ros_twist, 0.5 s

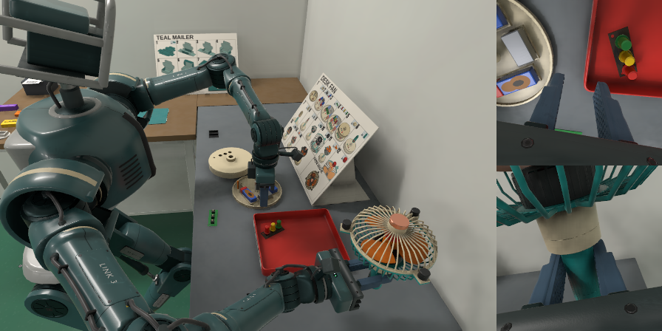R 643 -280 127, 99 13 1, 13 -99 -1, 29. L 444 7 82, 0 0 -100, -12 -99 0, 32. Base. Camera 332 -642 673, 8 80 -59, 100 -10 1

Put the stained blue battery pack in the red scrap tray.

right_twist: {linear: {x: 0.000, y: 0.000, z: 0.000}, angular: {x: 0.00, y: 0.00, z: 0.00}}
right_gripper: {position: 0.000}
left_twist: {linear: {x: -0.048, y: 0.129, z: -0.006}, angular: {x: -0.01, y: 0.02, z: -1.37}}
left_gripper: {position: 0.032}
cmd_vel: {linear: {x: 0.000, y: 0.000}, angular: {z: 0.000}}
